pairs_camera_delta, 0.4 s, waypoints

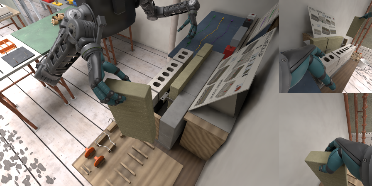R -43 -6 461, 79 55 26, -31 74 -59, 43, tips 16 17 124, 20 75 125, 4 75 125, -13 75 121. L 318 -426 1134, -56 75 34, -44 -62 65, 96, tips 15 12 123, 21 -106 124, 4 -106 125, -13 -107 122. Base. Camera 1672, -6 -63 -78

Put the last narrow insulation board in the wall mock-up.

R: position x=+34 y=-32 z=+23 rotation rx=-1.5 ry=-12.0 rz=-13.1 grip=-14 thumb thumb_x=+1 thumb_y=+46 thumb_z=-18 index index_x=+0 index_y=-27 index_z=-8 middle middle_x=+1 middle_y=-14 middle_z=-4 ring ring_x=+1 ring_y=-7 ring_z=-1 | L: position x=+0 y=+0 z=+0 thumb thumb_x=+0 thumb_y=+0 thumb_z=+0 index index_x=+0 index_y=+0 index_z=+0 middle middle_x=+0 middle_y=+0 middle_z=+0 | base forward=+0 left=+0 turn_left=+0.0
